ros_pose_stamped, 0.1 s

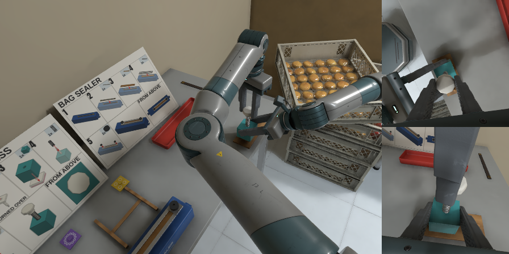R 682 -22 61, 73 33 -60, 41 -91 0, 57. L 679 -23 146, 0 0 -100, 99 17 0, 41. Camera 180 427 782, 63 -28 -72, -51 -85 -11
right_pose: {position: {x: 0.6818, y: -0.0216, z: 0.0609}, orientation: {x: -0.876, y: -0.186, z: -0.435, w: 0.094}}
right_gripper: {position: 0.0566}
left_pose: {position: {x: 0.6792, y: -0.0227, z: 0.1463}, orientation: {x: 0.644, y: 0.765, z: -0.002, w: 0.001}}
left_gripper: {position: 0.0409}

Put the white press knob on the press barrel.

right_pose: {position: {x: 0.6818, y: -0.0216, z: 0.0610}, orientation: {x: -0.876, y: -0.187, z: -0.435, w: 0.093}}
right_gripper: {position: 0.0486}
left_pose: {position: {x: 0.6793, y: -0.0222, z: 0.1439}, orientation: {x: 0.644, y: 0.765, z: -0.002, w: 0.001}}
left_gripper: {position: 0.0386}
